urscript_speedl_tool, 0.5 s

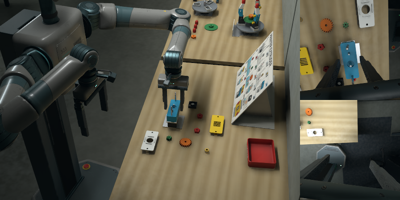R -237 970 1105, 0 100 0, -40 0 -92, 128. L 49 1241 1482, 0 100 0, -98 0 21, 62. Base. Camera 1333, -3 63 78, 100 5 0

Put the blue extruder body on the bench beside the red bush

speedl(in_tool([0.000, 0.000, 0.000, 0.00, 0.00, 0.00]), a=5) # right
rq_move(0) # right
speedl(in_tool([-0.001, 0.001, 0.032, 0.00, 0.00, 0.00]), a=5) # left
rq_move(132) # left
set_base([0.000, 0.000, 0.000])
